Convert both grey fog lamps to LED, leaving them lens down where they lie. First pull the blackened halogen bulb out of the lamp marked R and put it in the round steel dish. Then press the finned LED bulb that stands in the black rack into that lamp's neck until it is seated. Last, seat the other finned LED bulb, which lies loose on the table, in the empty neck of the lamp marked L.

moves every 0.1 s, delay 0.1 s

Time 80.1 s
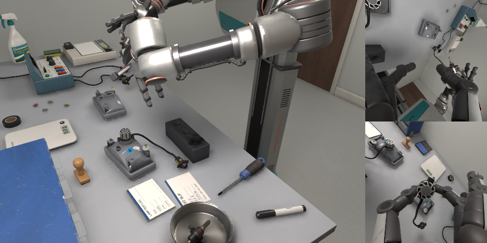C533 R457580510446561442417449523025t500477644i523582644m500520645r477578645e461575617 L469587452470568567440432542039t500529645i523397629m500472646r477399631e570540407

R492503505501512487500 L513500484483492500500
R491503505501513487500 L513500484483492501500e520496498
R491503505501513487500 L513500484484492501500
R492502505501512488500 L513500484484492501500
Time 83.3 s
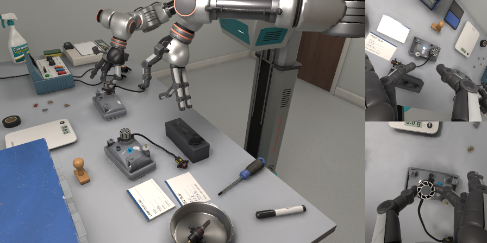C533 R431626515467591474432497573025t500477644i523582644m500520645r477578645e466588611 L486588429454588490423467555039t500529645i523397629m500472646r477399631e590534406

R501509500
R501508500
R500508500
R500510499
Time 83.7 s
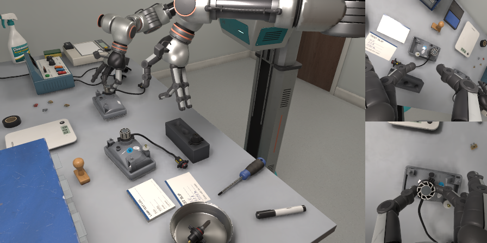C533 R431629515467591473432497573025t500478644i523582644m500521645r477578645e466589611 L486588429454588490423467555039t500529645i523397629m500472646r477399631e590534406

R499512499
R499514499
hold
hold
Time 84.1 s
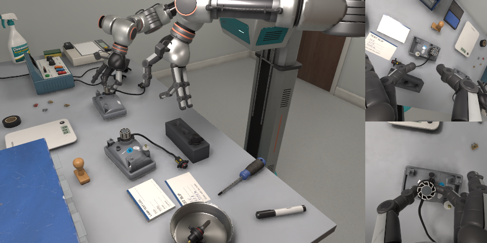C533 R431630515466590473432497573025t500479643i523582644m500522645r477578645e466590611 L486588430454588489423467555039t500529645i523397629m500472646r477399631e590534406

R499509499
R499505499
R499501499
R500498499
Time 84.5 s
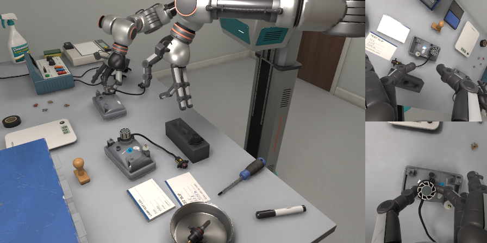C533 R431630515467590473432497574025t500478643i523582644m500521645r477578645e466589611 L486588429454588490423467555039t500529645i523397629m500472646r477399631e590534406

R500498499
hold
hold
hold
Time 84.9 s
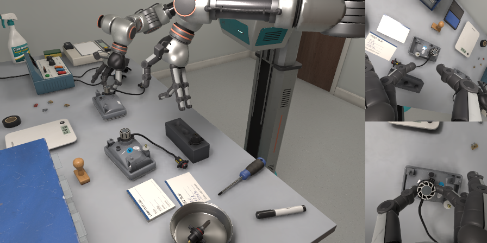C533 R431630515467591474432497573025t500478643i523582644m500521645r477578645e466589611 L486588429454588490423467555039t500529645i523397629m500472646r477399631e590534406

L500500500
hold
R500498500
hold
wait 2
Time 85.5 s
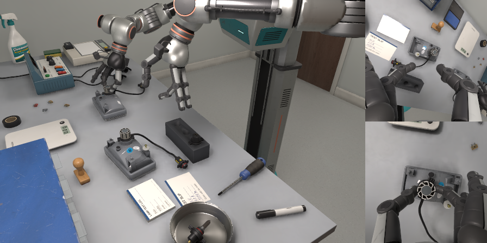C533 R431630514467591474432497573025t500478643i523582644m500521646r477578645e466589611 L486588429454588490423467555039t500529645i523397629m500472646r477399631e590534406

R500501501
R500502501t500523491m500465483
R500502500t500508497m500487496
Rt500499500m500500501
